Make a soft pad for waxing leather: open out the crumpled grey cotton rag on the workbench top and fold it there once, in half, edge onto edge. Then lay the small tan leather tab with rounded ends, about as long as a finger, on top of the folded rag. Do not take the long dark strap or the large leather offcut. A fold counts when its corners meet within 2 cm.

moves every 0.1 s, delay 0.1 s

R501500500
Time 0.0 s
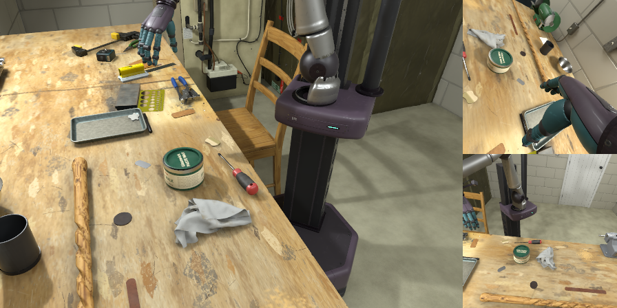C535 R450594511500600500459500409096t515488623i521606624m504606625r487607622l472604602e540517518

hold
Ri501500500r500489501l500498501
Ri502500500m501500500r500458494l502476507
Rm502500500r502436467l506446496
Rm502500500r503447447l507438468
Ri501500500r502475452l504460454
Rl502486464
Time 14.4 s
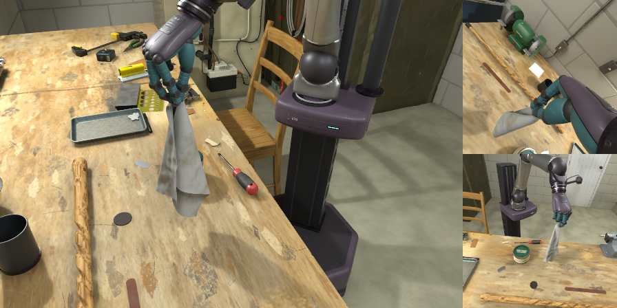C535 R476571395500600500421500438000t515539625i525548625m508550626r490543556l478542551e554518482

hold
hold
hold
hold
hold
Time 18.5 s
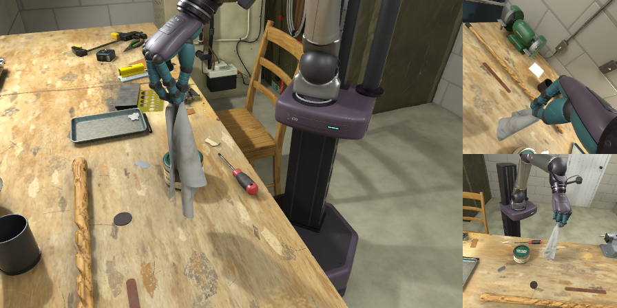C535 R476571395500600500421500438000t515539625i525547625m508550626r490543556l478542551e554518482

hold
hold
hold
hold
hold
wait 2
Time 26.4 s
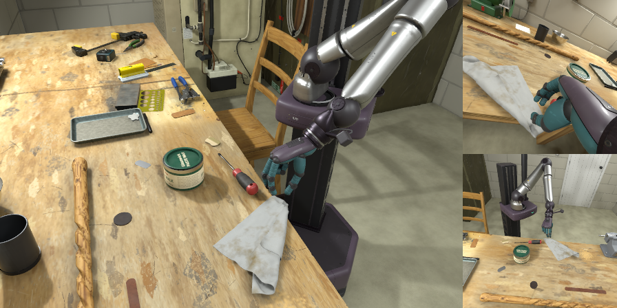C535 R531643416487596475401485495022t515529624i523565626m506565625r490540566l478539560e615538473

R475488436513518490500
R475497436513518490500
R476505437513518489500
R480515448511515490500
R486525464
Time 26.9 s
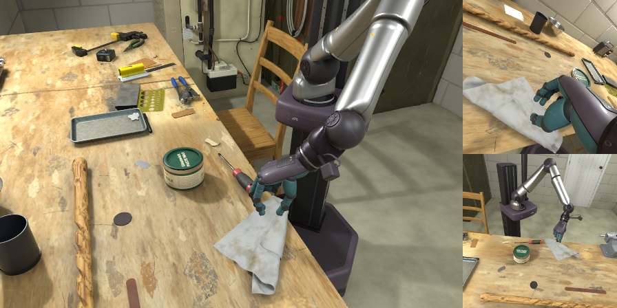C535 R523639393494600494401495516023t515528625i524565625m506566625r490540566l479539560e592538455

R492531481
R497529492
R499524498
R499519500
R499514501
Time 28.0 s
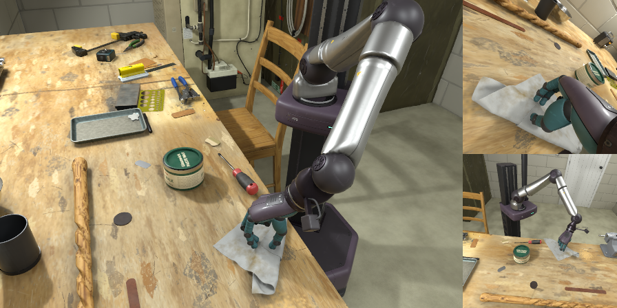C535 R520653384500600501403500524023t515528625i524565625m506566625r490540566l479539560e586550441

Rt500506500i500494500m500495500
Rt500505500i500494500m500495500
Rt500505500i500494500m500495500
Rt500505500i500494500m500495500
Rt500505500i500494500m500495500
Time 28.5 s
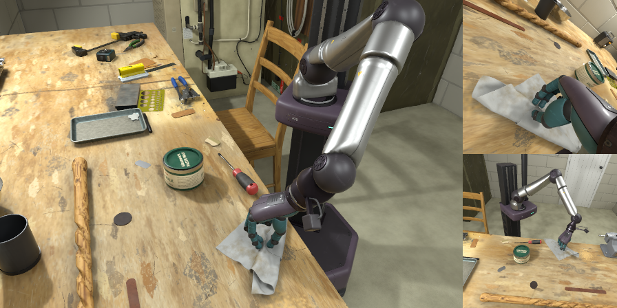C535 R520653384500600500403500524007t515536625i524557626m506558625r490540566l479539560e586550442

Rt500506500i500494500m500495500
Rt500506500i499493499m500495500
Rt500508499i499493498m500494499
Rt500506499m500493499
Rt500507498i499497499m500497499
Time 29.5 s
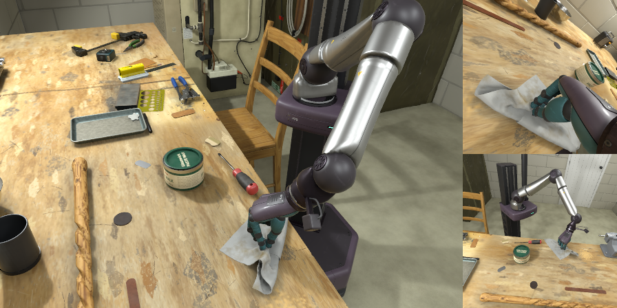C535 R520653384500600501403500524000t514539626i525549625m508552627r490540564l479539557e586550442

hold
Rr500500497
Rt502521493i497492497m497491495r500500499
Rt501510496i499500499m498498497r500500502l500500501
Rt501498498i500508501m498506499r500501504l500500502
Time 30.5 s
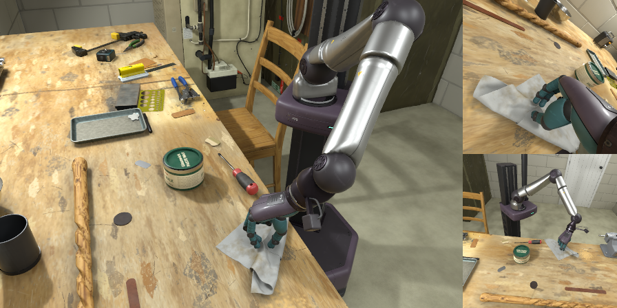C535 R520653384500600501403500524015t515532624i523562625m506562625r490540565l479539559e586550442

Rm500499500
Ri500499500
R501498501
R503495500t500503500i500499500
R506493500t501508498i500497499m500497499r500501498l500500498
R508492499t500500501i501500500m501500500r499500500l500501500
R508493499t500498500m500501500l500500501
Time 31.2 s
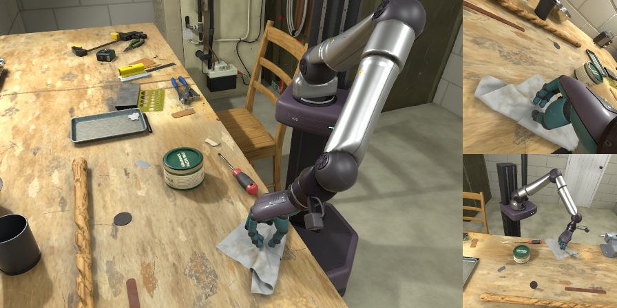C535 R521652384500600501403500524009t516536623i523560625m506560625r490540565l479539559e586550442

Ri500501501r500500501l500500501
R503497500t500498500
hold
hold
R502500501t500504500i500494499m500495500
R504500501
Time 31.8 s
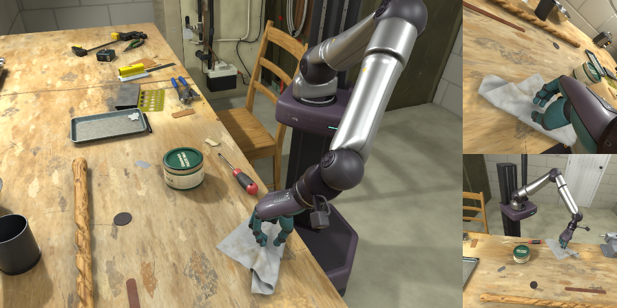C535 R523650383500600501403500524014t515532624i524561626m506561625r490540566l479539560e587549443

Rt500505500i500494500
R502500501t500504500i500496500m500495500
Rt500504500i500496500m500495500
Rt500504500i500494500m500495500
Rt500504500m500495500
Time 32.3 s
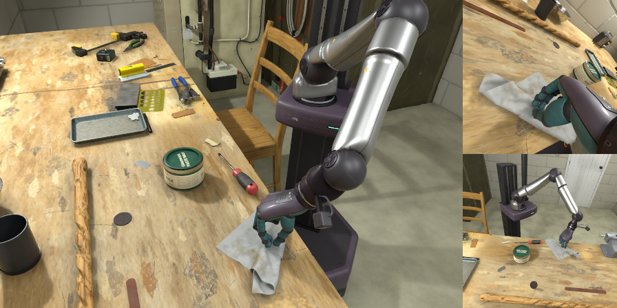C535 R524651383500600501403500524000t515538624i524553625m506554625r490540566l479539560e588549443

Rt500504500i500495499m500495500
Rt500506500m500495500
hold
Rt500507499
Rt500508497i498497499m500494497
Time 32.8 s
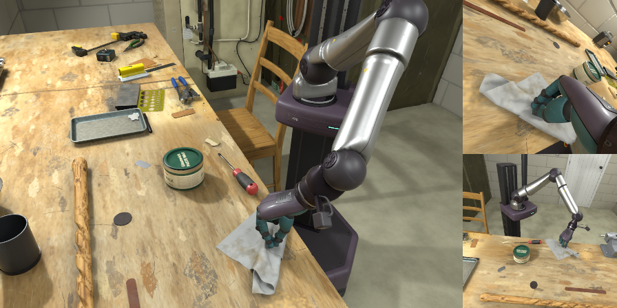C535 R524651383500600501403500524000t515541626i524549625m506550627r490540566l479539560e588549443

Rt501515494i498494498m499491495r500500497l501500497
R500498501t501517493i497493497m499490494r500500498l501500498
R499492502t501510495i499498499m499496496
R498486504t500497499i500508501m500508499r500500501l500500501
R495483509t499487500i501513501m500514499r500500502l500500502
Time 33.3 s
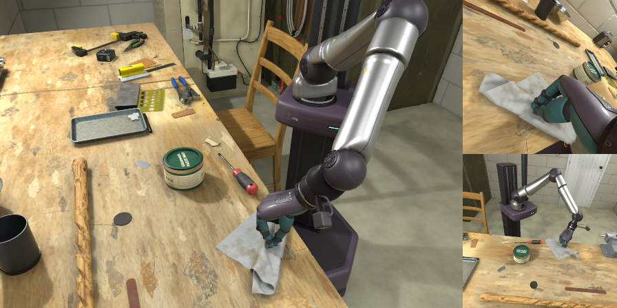C535 R524650383500600501403500524000t516543625i524549625m507548626r490540564l479539558e588549443

R493485513t499485500i500512499m500516500
R493490512i500510500
Rt500495500m500505501
hold
hold
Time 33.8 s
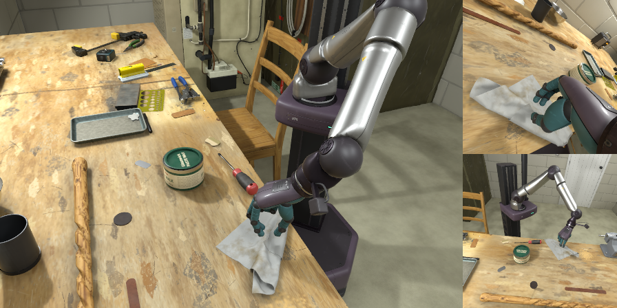C535 R523646386500600500403500524021t515529624i524564626m506565625r490540566l479539559e587545446

hold
R499504501t500501500i499498500m500499500
R499510501t500506499i499496499m500497499
R499514501t500503500i500497499
R499515502t501506499i500496499m500497499l500500499
R500514502t500498500i500501500m500501500l500500501
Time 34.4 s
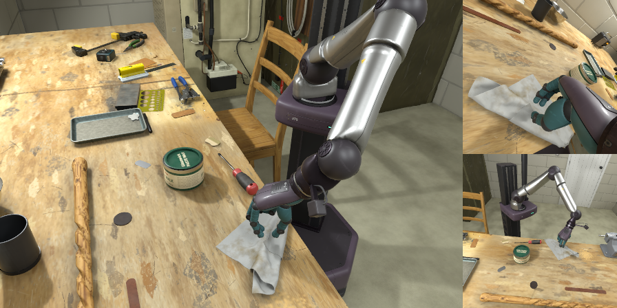C535 R522648386500600501403500524015t515532624i523561625m506563625r490540566l479539559e587546445

R500513502t500504499i499498500m500498500r500500499l500500499
R500510501t500497501i500502501m500501501r499500500l500500501
Rt500504500i500498500m500498500r500500499l500500499
Rt501508498i500496499m500496499r500500497l500500498
Rt500499500i500501500m500499500r500500501l501500500
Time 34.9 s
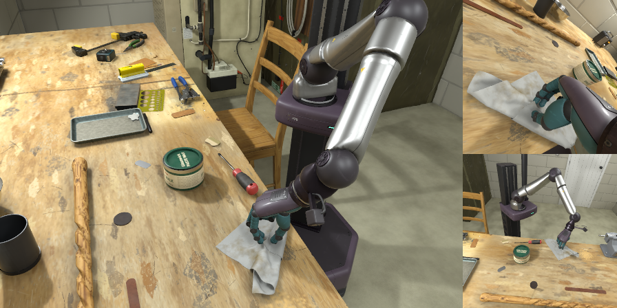C535 R522653387500600501403500524014t515533624i523561625m506562625r490540565l479539559e588549443

Rl500500501
Rm500502501r500500502
hold
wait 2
Rt500504500i500495500m500495500
hold
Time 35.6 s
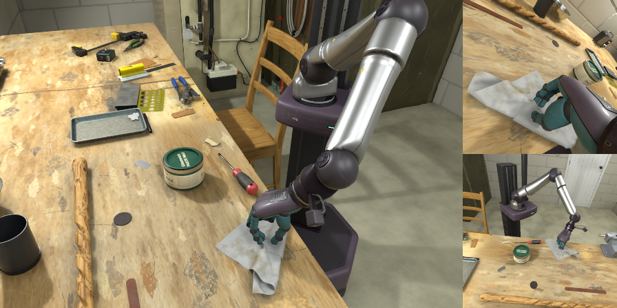C535 R522653387500600501403500524014t515532624i523562625m506561625r490540566l478539560e588549443

Ri500495500m500494500
Rt500503501i500494500m500494500
Rt500503501i500495500m500494500
Rt500504500i500494499m500494499
Rt500506499i500494499m500494499
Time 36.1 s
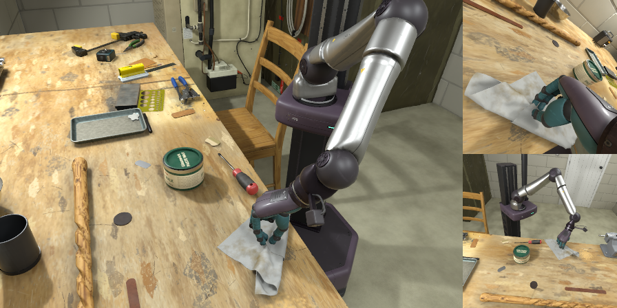C535 R522653387500600501403500524002t515537625i524554626m506553626r490540566l478539560e588549443

Rt500507499i500495499
Ri500496499
Rt500506499i499498500
Rt501512496i498495499m499493497r500500498l501500498
Rt502519493i497492497m498490495r500500497
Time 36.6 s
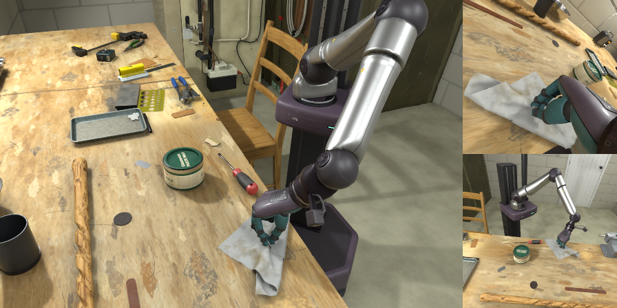C535 R522653387500600501403500524000t515538626i524550625m507551626r490540566l478539560e588549443

Rt502521492i497491496m498489494l501501497
Rr500500497
Rr500500497l501500498
Rl500500498
Rr500500497l500500498
Rl500500498
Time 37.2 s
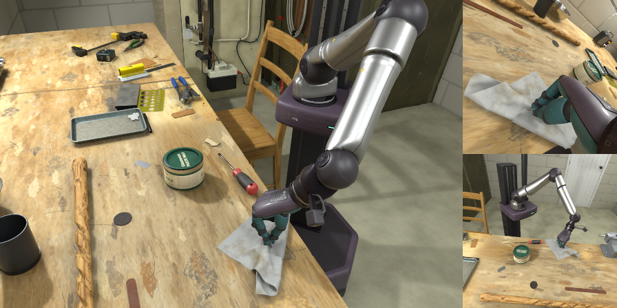C535 R522653387500600501403500524000t514539625i523547625m504548626r490540561l479540555e588549443

Rr500501497l500501498
Rl500501498
Rr500501498l500501498
Rl500501498
Rr499501499
Rr499501499
R500498501
R503489499r500501499
R507480497
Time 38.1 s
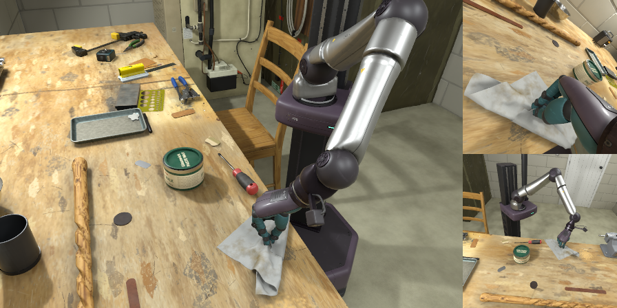C535 R522653387500600501403500524000t514539625i523547625m504548626r490542557l478542551e588549443

R515472492r500501499
R522471487
R531476481
R537484476
R538498473
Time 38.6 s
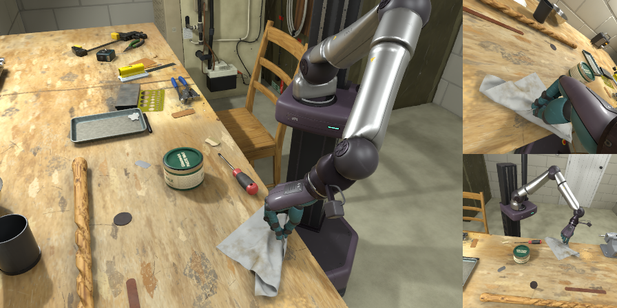C535 R530644382500600500403500524000t514539625i523547625m504548626r490543556l478542551e590546446

R538511472
R534521473
R531526474
R526525477
R521522480
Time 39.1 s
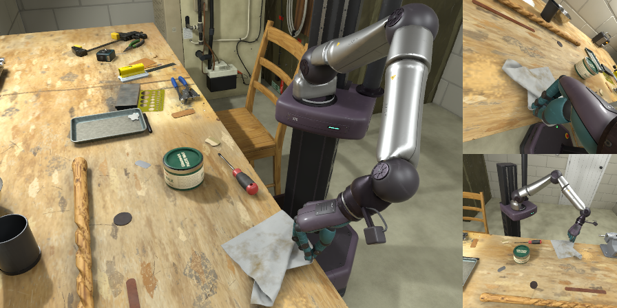C535 R543649372499600501403499524000t514540625i523547625m504548625r490543556l478542551e594553442

R513515487
hold
hold
hold
hold
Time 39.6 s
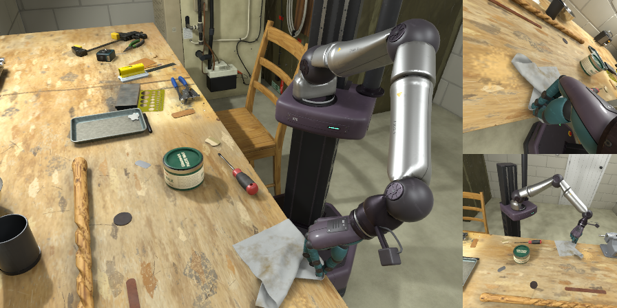C535 R548654367500600501403500524000t514540625i523547625m504548625r490543556l478542551e595560439

hold
R500499501
hold
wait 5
Rt503518493i499494498m501492496
Rt502506497i501504501m502502499r500500503l501499502
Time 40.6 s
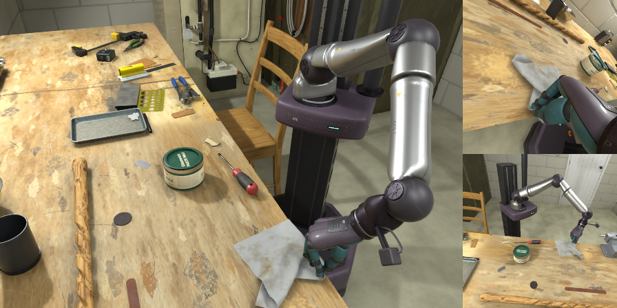C535 R548654367500600501403500524000t514540625i523548625m504548625r490543556l478542551e595560439

Rt501490499i501517502m502518501r500499504l501498505
Rt501482500i502523501m501522500r500498508
Rt500479500i500522500m500520500r500499504l500499504
Rt500487500m500511499
Rt500496500i499505499r500500502l500500502
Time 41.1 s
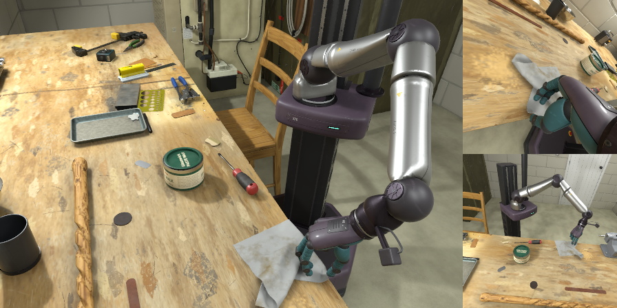C535 R548654367500600501403500524033t515523625i524570626m506570626r490541563l479540556e595560439

hold
Rl500500502
Rr500500502
hold
Rl501500501
R499495501
R499484501
R497475502r500499500
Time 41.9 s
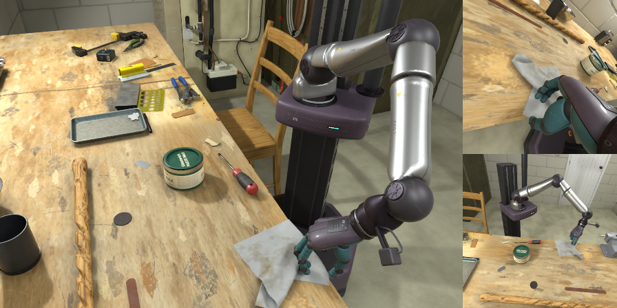C535 R548653367500600501403500524036t515521625i524573625m506573625r490541566l479539559e595560439

R490470506
R479473511
R462481519
R448489526
R437495532
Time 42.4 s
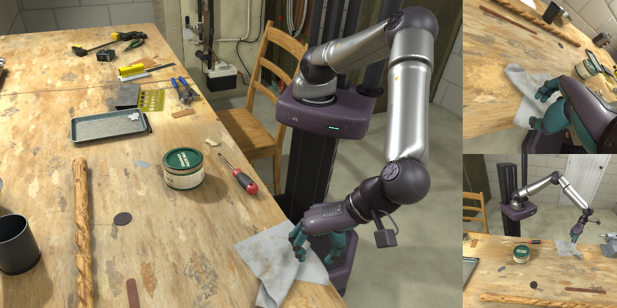C535 R543644369500600500403500524036t515521625i524573625m506573625r490540566l479539559e593554442

R433498534
R431499535499499501500
R437504532
R451515525
R467525517
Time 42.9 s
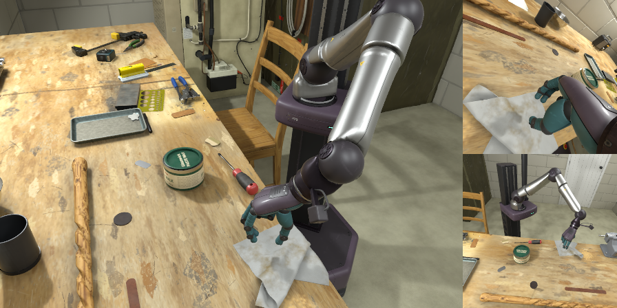C535 R518644380500600500403500523036t515521625i524573625m506573625r490540566l479539559e584547443

R482529510
R492527505500500500500
R497522503
R499517502
hold
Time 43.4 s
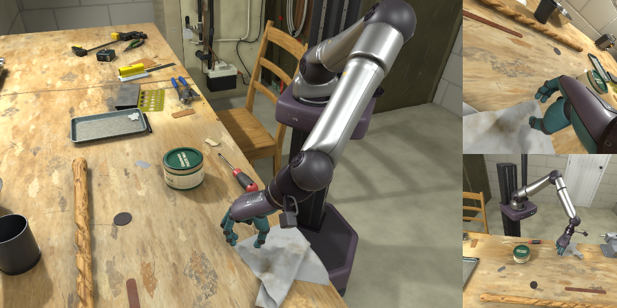C535 R510653384499600500403499523036t515521625i524573625m506573625r490540566l479539559e581551440

hold
hold
hold
R500502501
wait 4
Rt500510500i500491500m500491500
R500503502t501505499i500498500m500498500
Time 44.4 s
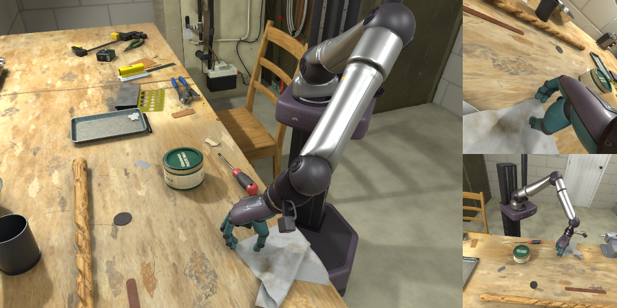C535 R510655384500600499403500523036t515521625i524572625m506572625r490540566l479539559e581552439

Rt501513497i499495499m500495499r500501498l500500498
R500502502t502519495i499492498m500493498r500500497
Rt502518495l500500497
Rt501512497m500494498r500500497
Ri500496499m500496499r500500497l501501498
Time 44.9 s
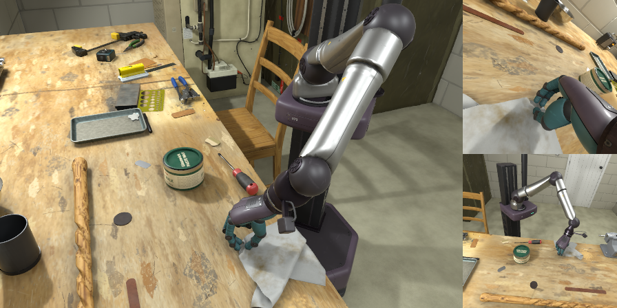C535 R510656384499600500403499523005t516541620i523561624m506562623r490540563l479540557e581553439

R500500501t500503500i500497499l501501498
Ri500497500m500497500r500500497l501501498
Rt500503500i500497500l500500498
Rm500498500r500501497l500500498
Rt500501500i500498500l500500498
